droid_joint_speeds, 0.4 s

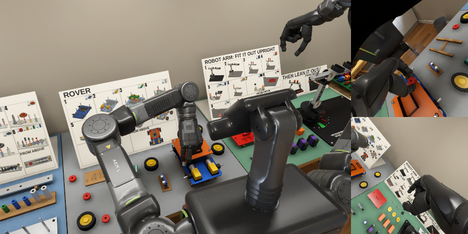R joints 140 56 -75 76 103 -105 4, 461 -351 409, 0 0 -100, 91 42 0, 17, tips 15 24 124, 15 69 126, 6 44 74, -10 40 66, -21 40 59. L joints 108 17 -89 90 132 -108 -110, 380 44 104, 0 0 -100, 98 -18 0, 18, tips 15 -28 124, 24 -60 126, 7 -62 125, -10 -42 56, -21 -42 51. Torso joints 181. Base. Camera -156 249 758, 73 -23 -64, -30 -95 0

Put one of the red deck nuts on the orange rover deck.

[0.00, 0.00, 0.00, 0.00, 0.00, 0.00, 0.00, 0.81, 0.000, 0.000, 0.000, 0.000, 0.000, 0.000, 0.000, 0.000, 0.000, 0.000, 0.000, 0.000, 0.000, 0.000, 0.000, 0.00, 0.00, 0.00, 0.00, 0.00, 0.00, 0.00, 0.78, 0.001, 0.032, 0.006, 0.003, -0.020, 0.004, 0.000, -0.015, 0.004, 0.000, 0.000, 0.000, 0.000, 0.000, 0.000, 0.000, 0.000, 0.000, 0.000]
